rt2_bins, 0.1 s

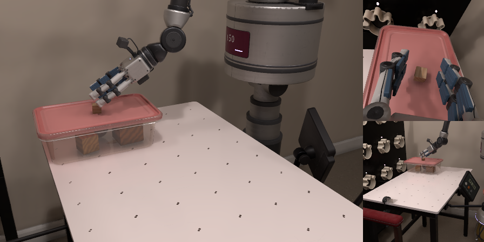R 680 89 921, 80 -21 -56, -25 -97 0, 62. Camera 911 1078 1261, -41 -82 -40, -90 44 0

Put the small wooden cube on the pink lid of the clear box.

0 121 130 141 128 128 128 115
